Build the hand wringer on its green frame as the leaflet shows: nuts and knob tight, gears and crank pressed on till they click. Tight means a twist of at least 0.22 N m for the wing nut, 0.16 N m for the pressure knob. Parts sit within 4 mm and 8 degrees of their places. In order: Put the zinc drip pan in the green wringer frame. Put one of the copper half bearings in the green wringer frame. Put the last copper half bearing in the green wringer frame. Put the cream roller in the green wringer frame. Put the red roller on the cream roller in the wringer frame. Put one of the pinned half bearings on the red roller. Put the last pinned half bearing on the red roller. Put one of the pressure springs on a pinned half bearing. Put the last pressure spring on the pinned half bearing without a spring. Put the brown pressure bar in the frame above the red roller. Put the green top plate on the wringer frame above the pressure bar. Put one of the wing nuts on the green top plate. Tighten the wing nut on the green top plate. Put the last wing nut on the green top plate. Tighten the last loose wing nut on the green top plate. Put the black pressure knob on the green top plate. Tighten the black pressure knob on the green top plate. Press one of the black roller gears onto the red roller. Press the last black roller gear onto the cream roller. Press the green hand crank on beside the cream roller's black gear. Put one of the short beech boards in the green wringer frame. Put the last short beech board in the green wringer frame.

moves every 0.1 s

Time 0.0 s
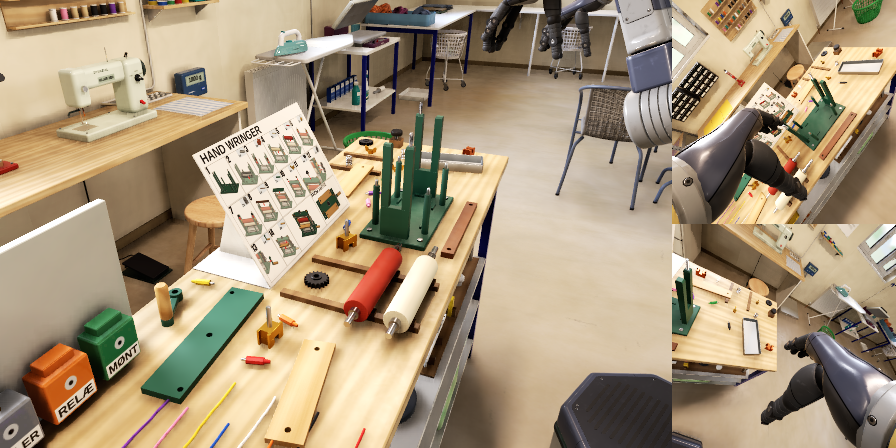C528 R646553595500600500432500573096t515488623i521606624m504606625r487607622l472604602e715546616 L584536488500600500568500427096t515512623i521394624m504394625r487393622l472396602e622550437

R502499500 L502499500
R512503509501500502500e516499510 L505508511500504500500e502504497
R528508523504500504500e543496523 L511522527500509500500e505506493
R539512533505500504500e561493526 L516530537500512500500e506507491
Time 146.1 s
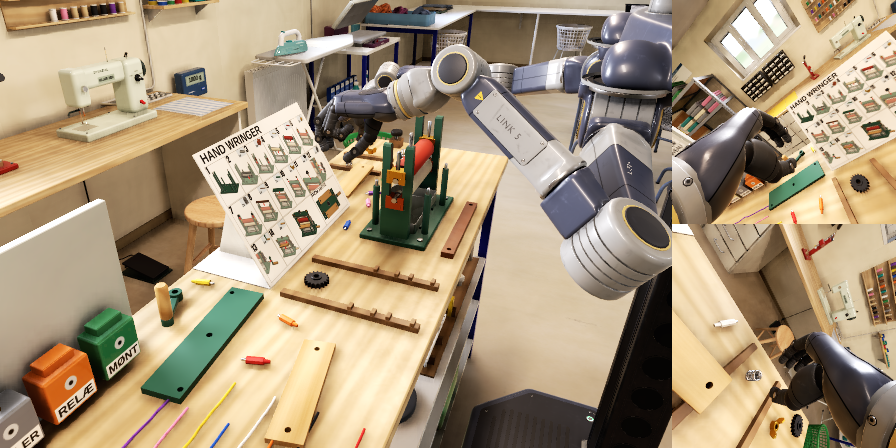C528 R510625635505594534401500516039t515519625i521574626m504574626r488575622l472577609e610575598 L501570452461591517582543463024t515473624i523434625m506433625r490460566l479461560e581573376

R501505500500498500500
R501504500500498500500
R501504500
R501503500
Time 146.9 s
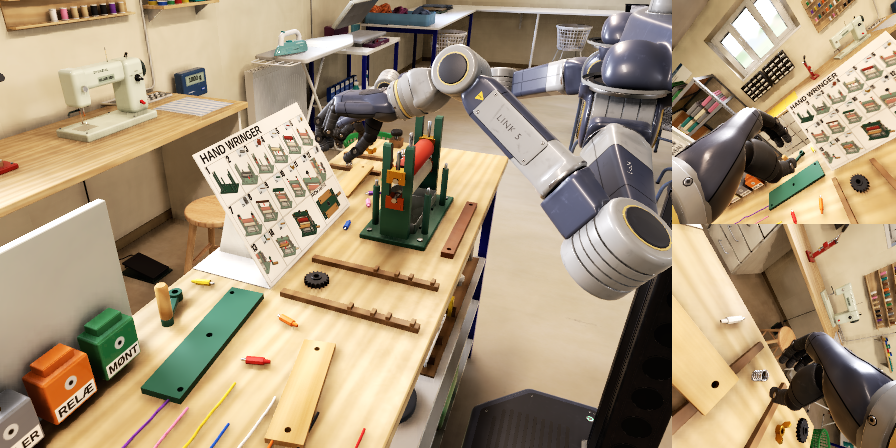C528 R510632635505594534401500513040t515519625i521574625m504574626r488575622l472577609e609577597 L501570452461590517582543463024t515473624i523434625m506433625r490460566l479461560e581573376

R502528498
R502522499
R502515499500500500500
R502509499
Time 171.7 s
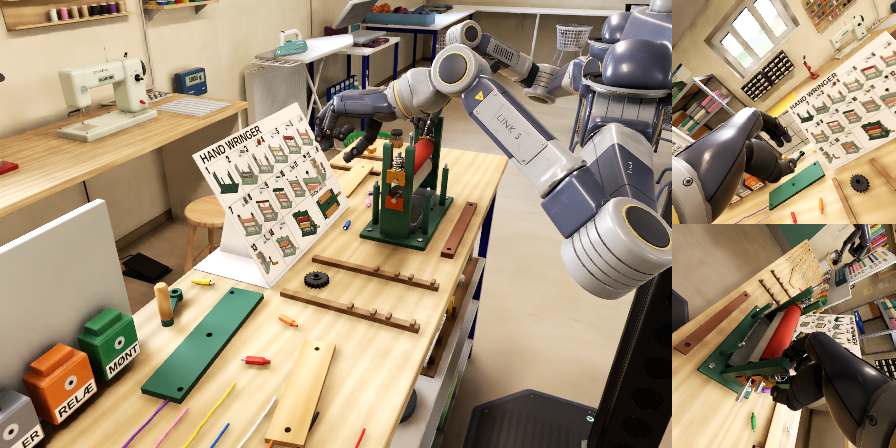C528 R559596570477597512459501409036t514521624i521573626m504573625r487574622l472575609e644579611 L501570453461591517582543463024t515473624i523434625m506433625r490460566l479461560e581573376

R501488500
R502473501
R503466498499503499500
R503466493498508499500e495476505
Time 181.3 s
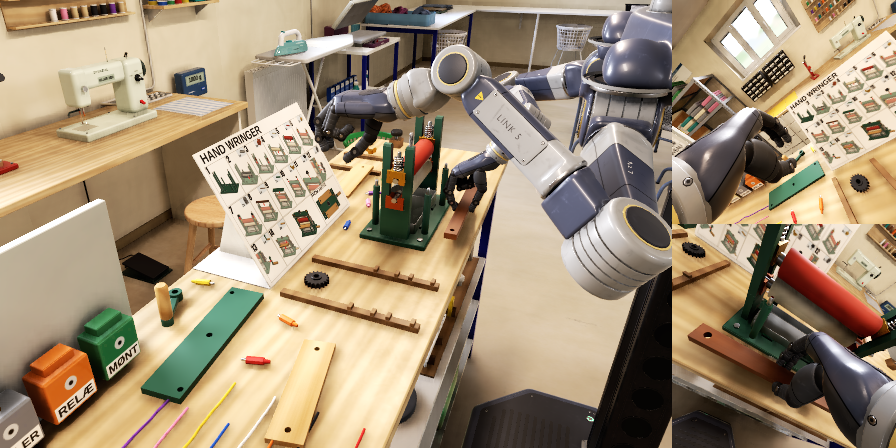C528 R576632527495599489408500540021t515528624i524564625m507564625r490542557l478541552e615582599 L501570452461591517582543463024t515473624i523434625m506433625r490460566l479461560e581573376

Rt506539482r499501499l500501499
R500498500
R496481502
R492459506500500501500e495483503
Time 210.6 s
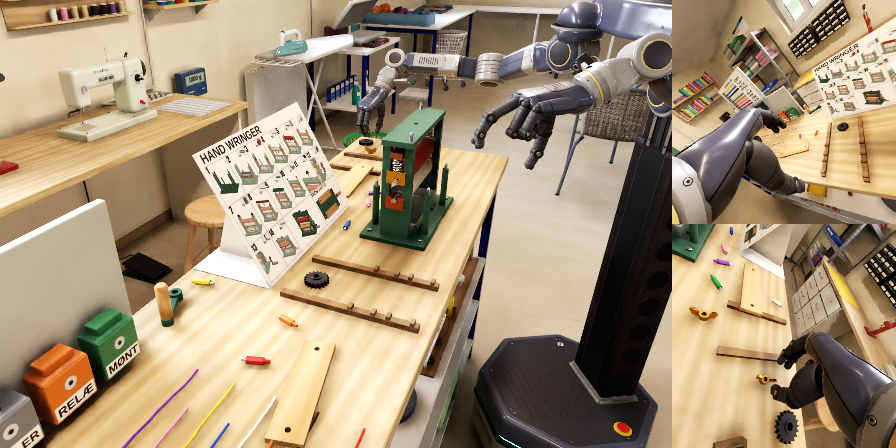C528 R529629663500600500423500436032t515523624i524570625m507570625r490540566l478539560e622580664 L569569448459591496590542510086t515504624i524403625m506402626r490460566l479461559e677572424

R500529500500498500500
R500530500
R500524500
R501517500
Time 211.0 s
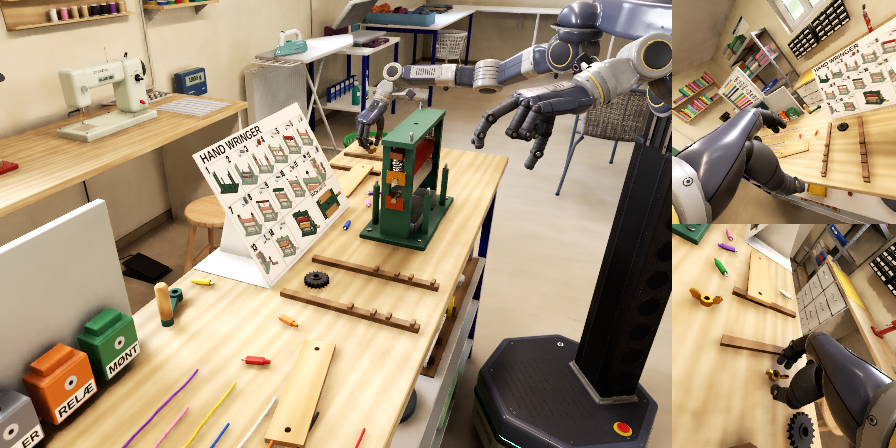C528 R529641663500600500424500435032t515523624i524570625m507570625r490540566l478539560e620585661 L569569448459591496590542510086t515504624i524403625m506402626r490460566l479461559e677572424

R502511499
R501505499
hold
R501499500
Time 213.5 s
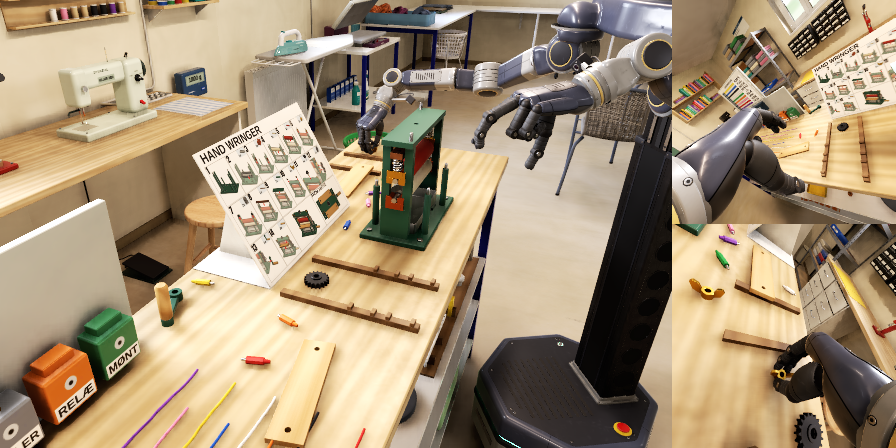C528 R529644663500600500424500435009t515534624i524557626m507559625r490540558l479539553e619586660 L569569448459591496590542510086t515504624i524403625m506402626r490460566l479461559e677572424

hold
Rr500501498
hold
Rr499501499l500501499
R500500500
hold
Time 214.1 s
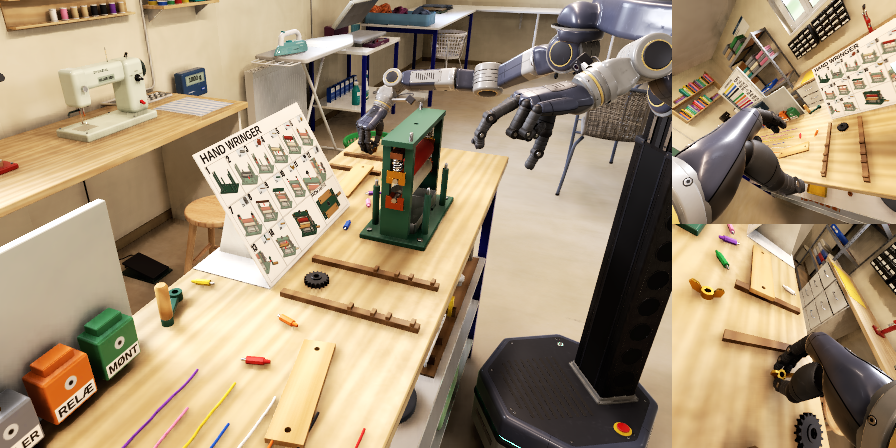C528 R529644663500600500424500435009t515534624i524556626m507559625r490542556l478541551e619586660 L569569448459591496590542510086t515504624i524403625m506402626r490460566l479461559e677572424

Rr500502499l500501500
hold
hold
R501491500
R502481500e501490507
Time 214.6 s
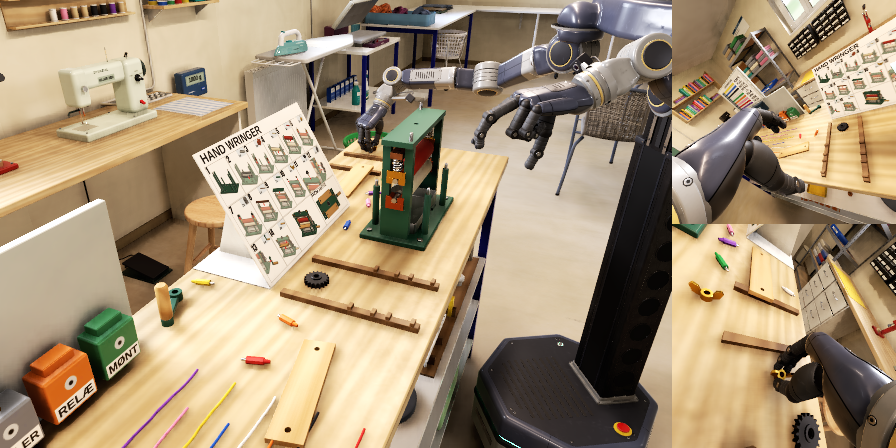C528 R528642663500600500424500435009t515534624i524557626m507559625r490543556l478542551e619586660 L569569448459591496590542510086t515504624i524403625m506402626r490460566l479461559e677572424

R502471500
R502468499500499500500
R501479499
R501493499
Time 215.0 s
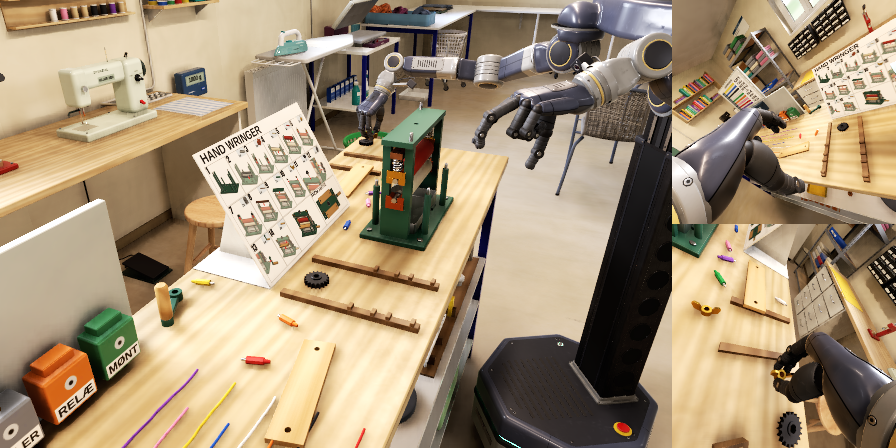C528 R529632663500600500425500434009t515534624i524557626m507559625r490543556l478542551e620581663 L569569448459591496590542511086t515504624i524403625m506402626r490460566l479461559e677572424

hold
hold
R502487481500501500500t503512496
R503474463
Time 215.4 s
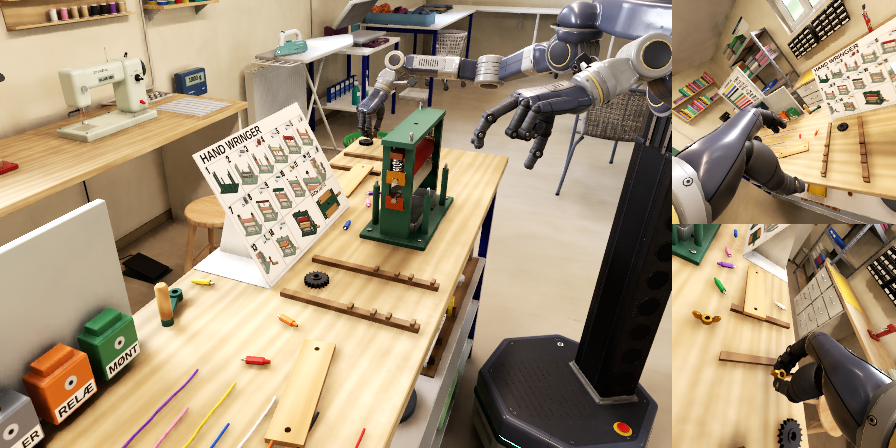C528 R529628657500600500424500435009t515534624i525557626m507559625r490543556l478542551e622581664 L569569448459591496590541510086t515504624i524403625m506402626r490460566l479461559e677572424

R505469457t503514496i498493497m499494497e507495506
R504469456t503515495i497492497e503490505
R504470457499501500500t503516494i497491496m499493496e499491503
R503471457m500493497e496489502
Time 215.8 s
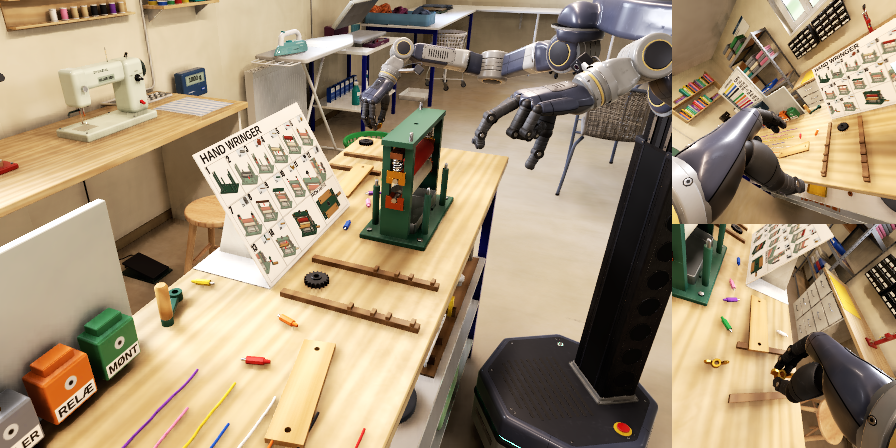C528 R530615638500600500423500436008t516535624i523557626m506559624r490543556l478542551e624578666 L569569448459591496590542511086t515504624i524403625m506402626r490460566l479461559e677571424

R503471457
R504470457500501500500t502516495
R504470458
R504470457e485483496
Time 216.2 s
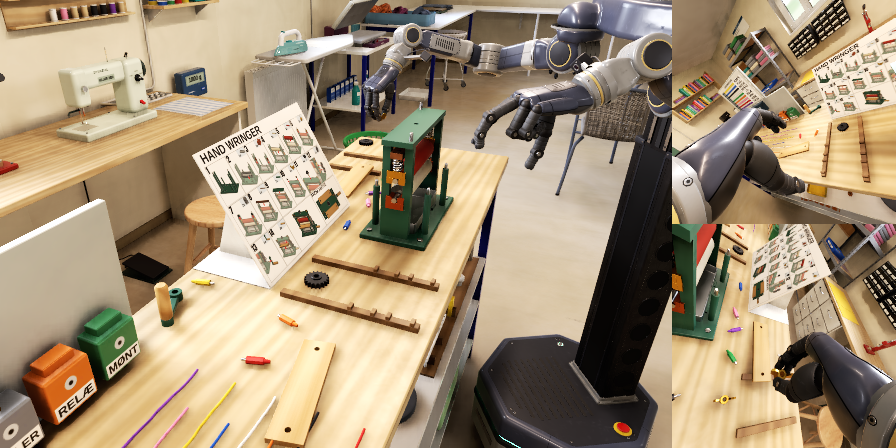C528 R532602619500600500423500437008t516535624i523557625m506559625r490543556l478542551e620572666 L569569448459591496590542511086t515504624i524403625m506402626r490460566l479461559e677572424

R504470457499500500500t501513496i499491497m500495498e484481495
R504471457499501500500t501511497i499493498m500496499e481481492
R504471458m500496498e480481490
R504472457e478479487
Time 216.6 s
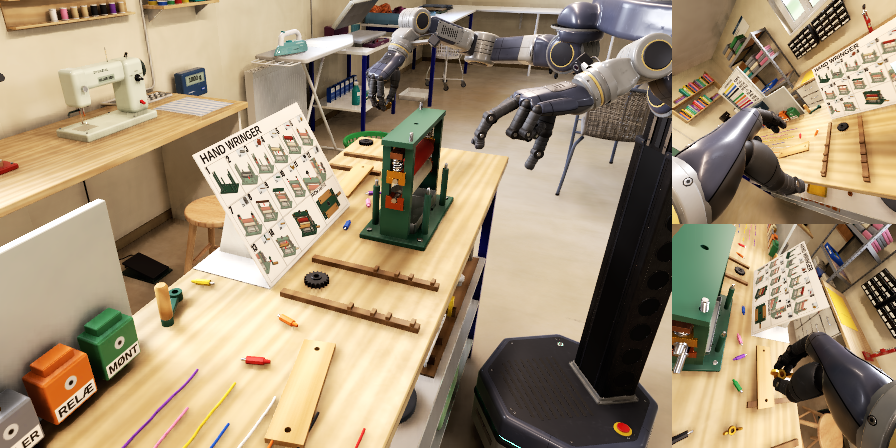C528 R533589600500600500422500437009t516534624i524557626m507559625r490543556l478542551e612564663 L569569448459591496590542510086t515504624i524403625m506402626r490460566l479461559e677572424

R504474455499501500500e478480485
R504477454e476481481
R504481453e475484478
R504485451e475484474
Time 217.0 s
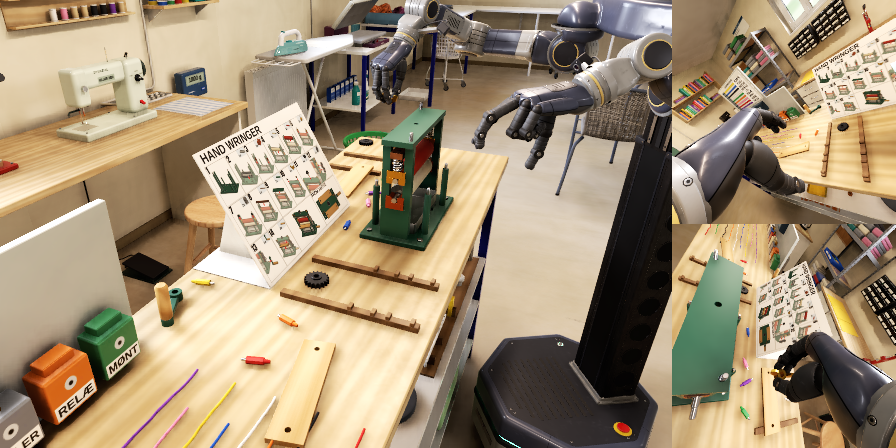C528 R534580578500600499422499438009t516534624i524557626m507559625r490543556l478542551e602555655 L569569448459591496590542511086t515504624i524403625m506402626r490460566l479461559e677571424

R504488450499501501500e476484472
R505491450e477486470
R505492450e478488468
R505493450500501500500e479487464
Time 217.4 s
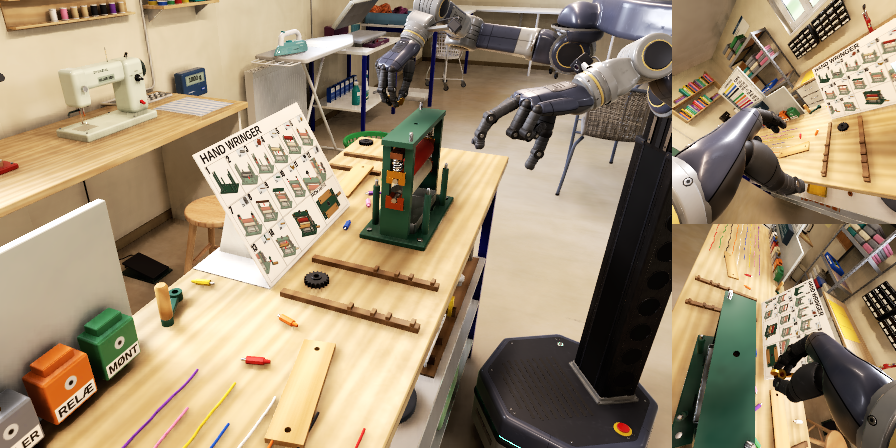C528 R536576555500600499421499439009t516534624i524557626m507560625r490543556l478542551e592549642 L569569448459591496590542511086t515504624i524403625m506402626r490460566l479461559e677571424

R504492450e481487462
R504493450499501501500e483491461
R504493450499501501500e485492458
R505493450e488490456
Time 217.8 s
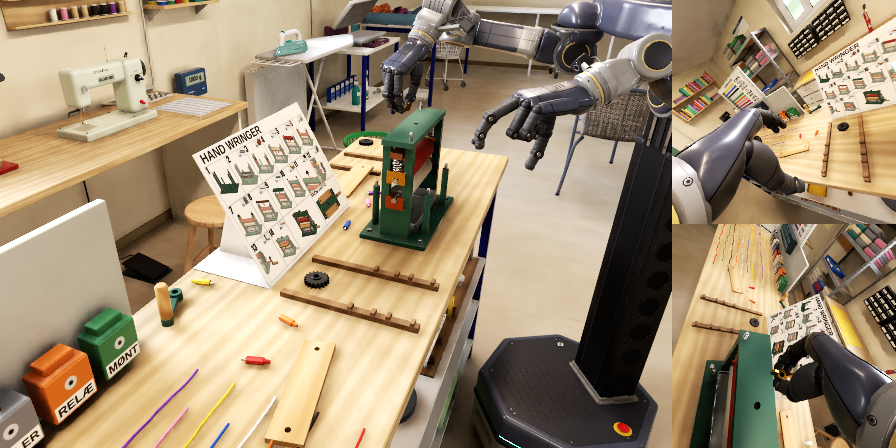C528 R537573532500600498420499440009t516534624i524557626m507560625r490543556l478542551e584543624 L569569448459591496590542511086t515504624i524403625m506402626r490460566l479461559e677572424

R505492450499501500500t501512496i498492497e491490454
R505493452e494493455
R504500462500501501500t501514496m499494498
R503507473t502515495i498491497
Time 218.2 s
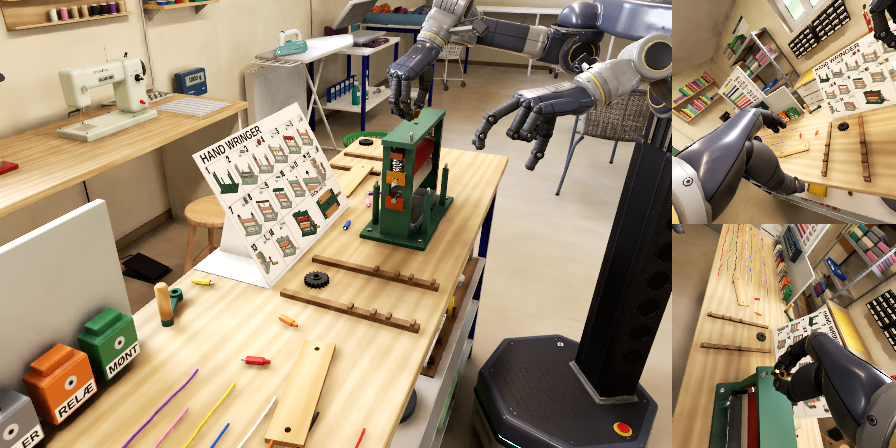C528 R539572513500600499419499441008t515535624i524557626m506560625r490543556l478542551e582540605 L569569447459591496590542511086t515504624i524403625m506402626r490460566l479461559e677572424

R502509487t502513496i498492497
R501507498t501511497i499493498m500495498
hold
R501500502i499493497
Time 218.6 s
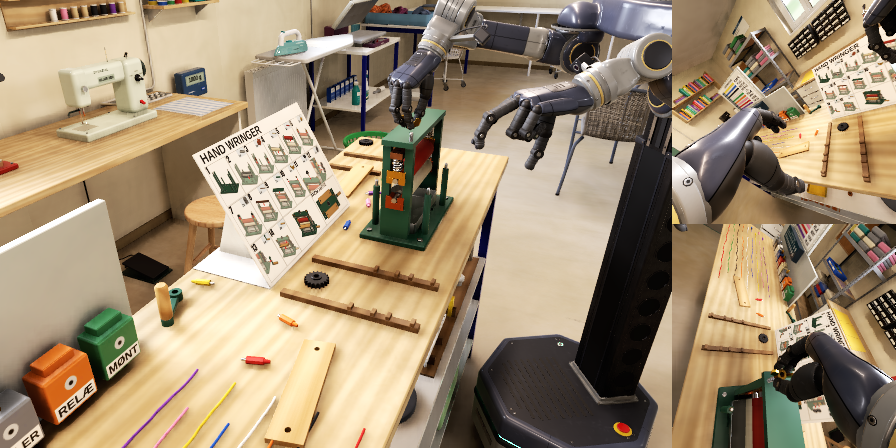C528 R539575511499600498419499441008t515534625i524557626m506560625r490543556l478542551e581542602 L569569448459591496590542510086t515504624i524403625m506402626r490460566l479461559e677571424

Rt501511496
hold
hold
hold
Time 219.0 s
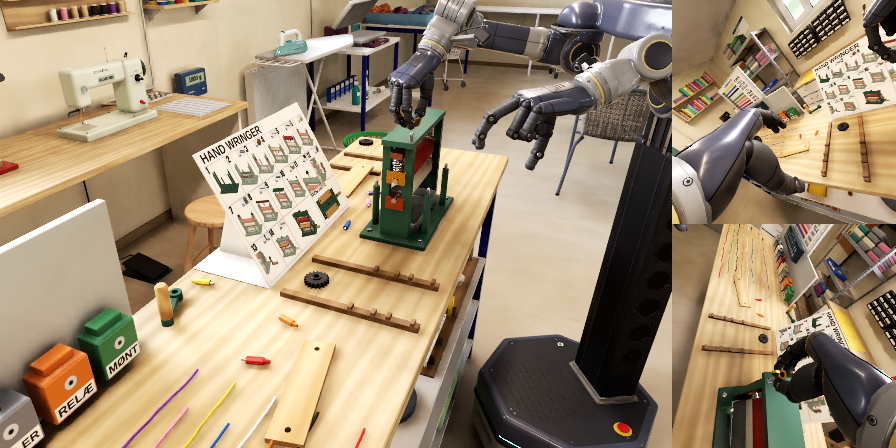C528 R539575510499600498419498441008t515534624i524556625m506560625r490543556l478542551e581542601 L569569448459591496590542511086t515504624i524403625m506402626r490460566l479461559e677572424

R501500503
R501499504
R501499503
hold
hold
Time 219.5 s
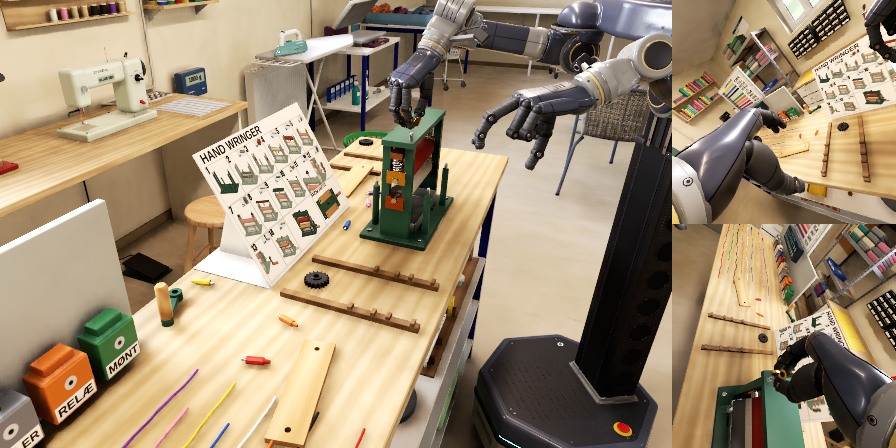C528 R539575511499600498419498441008t515534624i524556625m506560625r490543556l478542551e581542602 L569569448459591496590542511086t515504624i524403625m506402626r490460566l479461559e677572424

R503503501500500502500
R505507501499500503500
R504505501
hold
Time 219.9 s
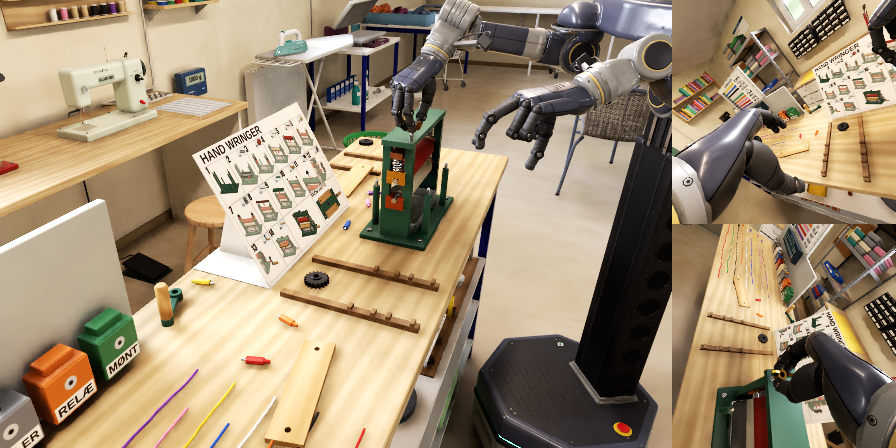C528 R540577511497600497419496441008t515534624i524556625m506560625r490543556l478542551e581543603 L569569448459591496590542511086t515504624i524403625m506402626r490460566l479461559e677572424

R501500501
R501502501
R501503501
R501503502
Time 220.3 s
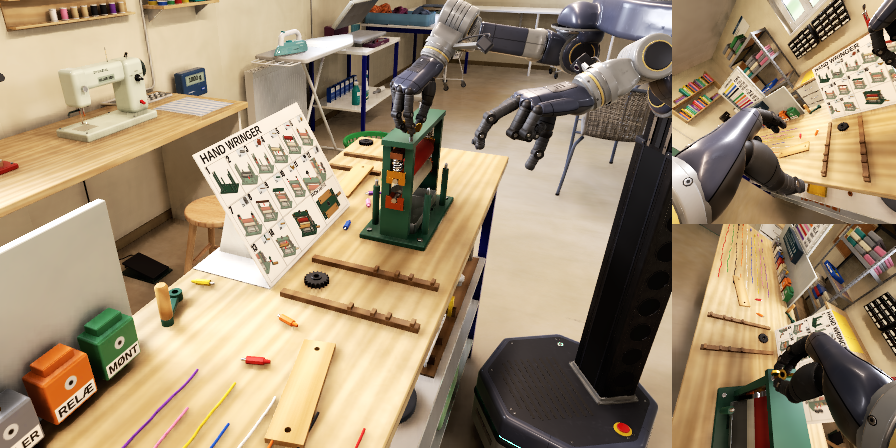C528 R540578511497600498419496441008t515534624i524556625m506560625r490543556l478542551e581544603 L569569448459591496590542511086t515504624i524403625m506402626r490460566l479461559e677572424

hold
hold
hold
R501504501
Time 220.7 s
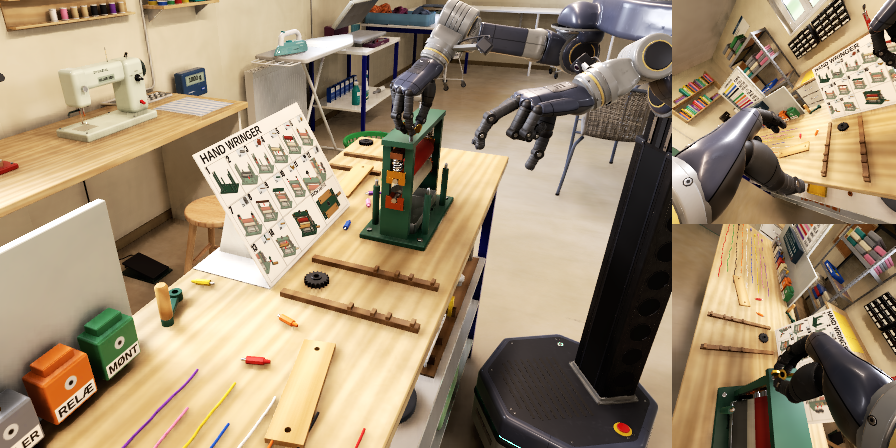C528 R540579511497600497419496441008t515534624i524556625m506560625r490543556l478542551e581544604 L569569448459591496590542511086t515504624i524403625m506402626r490460566l479461559e677572424

R501508501
R502506501e500500500
hold
hold
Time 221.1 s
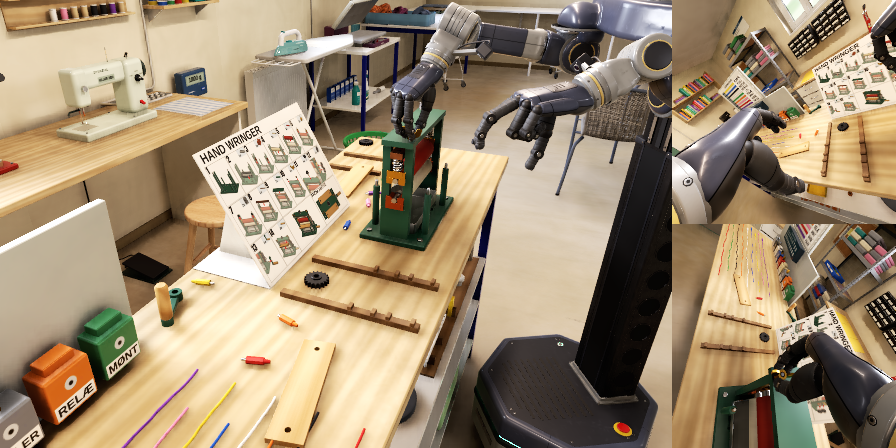C528 R540581511497600497419496441008t515534624i524556625m506560625r490543556l478542551e581544604 L569569448459591496590542511086t515504624i524403625m506402626r490460566l479461559e677572424

Rt502508498i498495499m500496499
Rt501503499i499498499m500499499
Rt500499500i500501500m500501500
Rt500498500i501502500m500502500
Rt500497500i500503500m500503500
R501500501t500496500i500504500m500504500
Rt500488500i500514500m500512500r500498504l501498503
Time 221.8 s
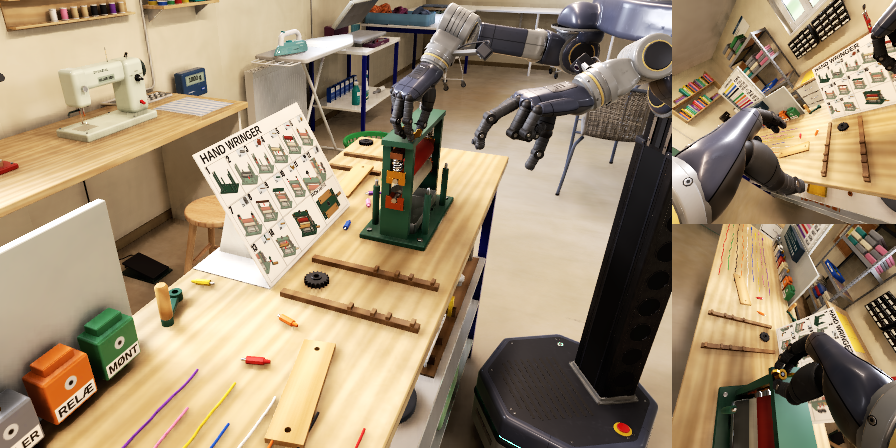C528 R540581511497600498419496441016t515531624i524560625m506563625r490543556l478542551e581544604 L569569448459591496590542511086t515504624i524403625m506402626r490460566l479461559e677572424

Rt500487500i500516500m500513500r500499503l500499503
Rr500498507l500499504
Rr500499504l500499502
Rr500500504l500500502
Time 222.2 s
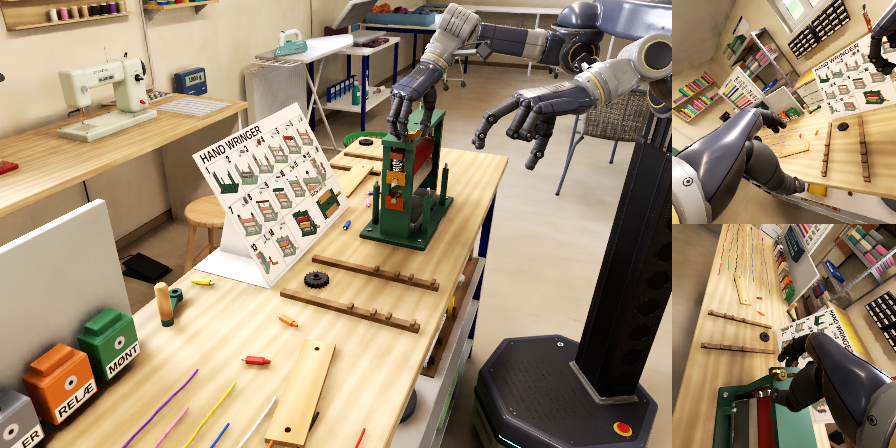C528 R540581511497600498419496441042t514518624i524576625m506576625r490541562l478540555e581544604 L569569448459591496590542511086t515504624i524403625m506402626r490460566l479461559e677572424

Rr500500502l500500502
Rr500500502
Ri499500500r500500502l501500502
R501497502r500500502
R501486502r500499501
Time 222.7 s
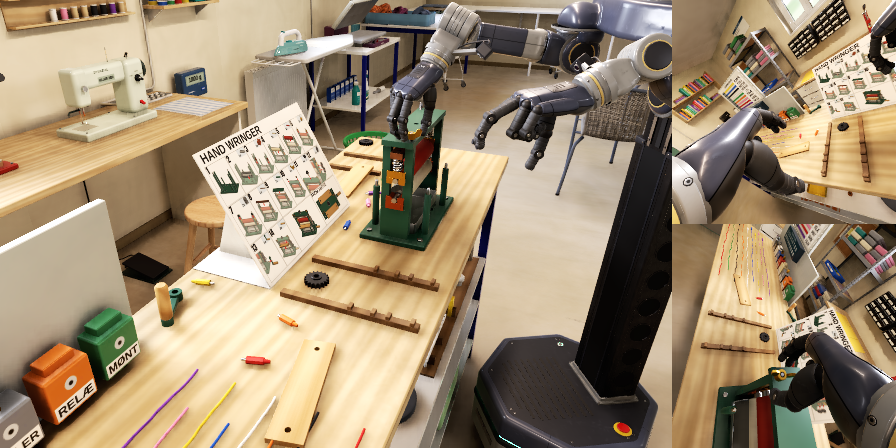C528 R540580511497600497419496441043t514518624i523576625m506576625r490541566l478540558e581544604 L569569448459591496590542511086t515504624i524403625m506402626r490460566l479461559e677572424

R501477502r500499501l500499501
R501483501
R501493501
Rl501500501
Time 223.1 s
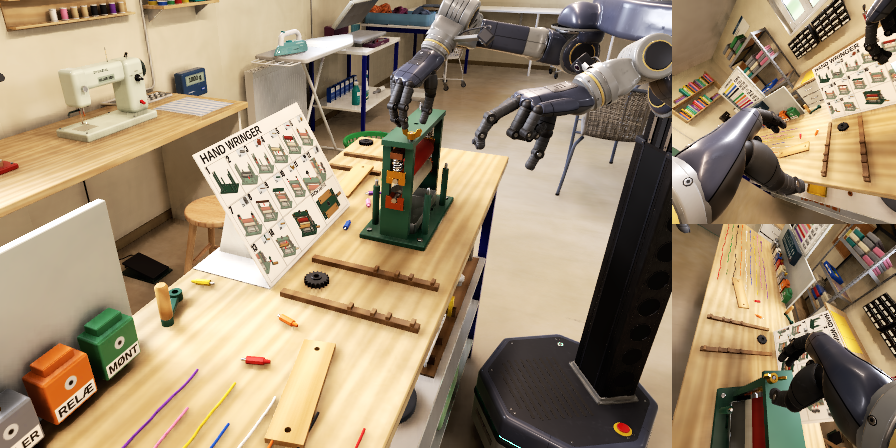C528 R540574511497600497419496441043t514518624i523576625m506576625r490540566l478539559e581542603 L569569448459591496590542511086t515504624i524403625m506402626r490460566l479461559e677572424

hold
R501500501
Rt501497501i500504501m500496498
Rt500488502i497514502m499480488
Rt500478501i495523500m499473472
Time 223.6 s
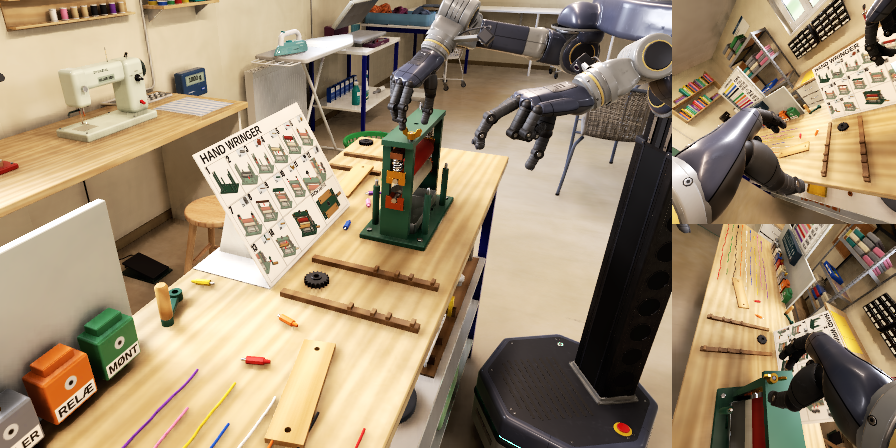C528 R540575511497600497419496441049t515510626i522586627m505563617r490540566l479539560e581542603 L569569448459591496590542511086t515504624i524403625m506402626r490460566l479461559e677572424

Rt500475498i493522497m500474458
Rt501482497i495515497m501487464
Ri497507498m501495483
Rt500497499m501499494
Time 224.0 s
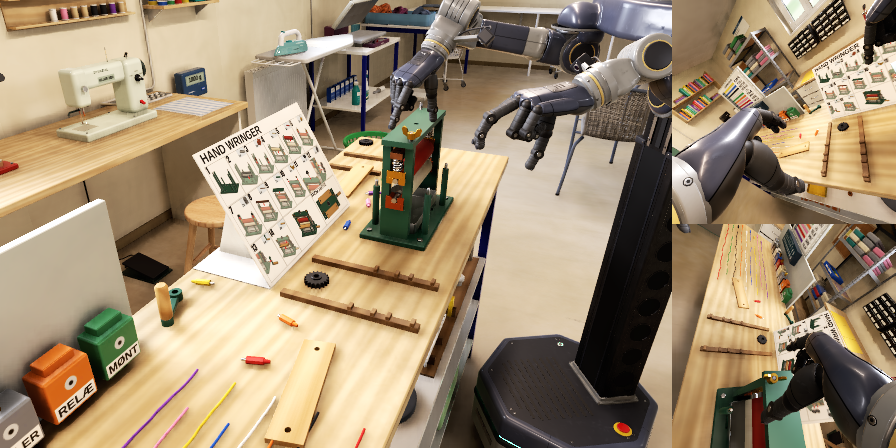C528 R540575511497600497419496441071t515488623i516606624m506543578r490540566l479539560e581542603 L569569448459591496590542511086t515504624i524403625m506402626r490460566l479461559e677572424

Rm500500497
R503499503t500508501i500496501
R511496509t500509501i499489501
R518495514t500508501i499492501
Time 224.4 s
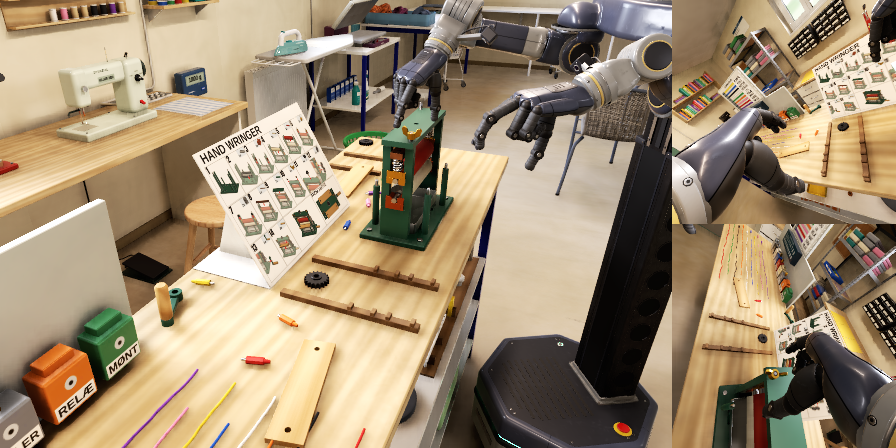C528 R543574513497600497419496441059t515496624i515597625m506543575r490540566l479539560e581541605 L569569448459591496590542511086t515504624i524403625m506402626r490460566l479461559e677572424

R514502511t500506500i500493500
R506510505t500506501i500495501m500500499e500502505
R500513503t500514501i501486501m500500497r500500497l500500498
R498511504t499500500i500499500m501500500r500500499l500499500
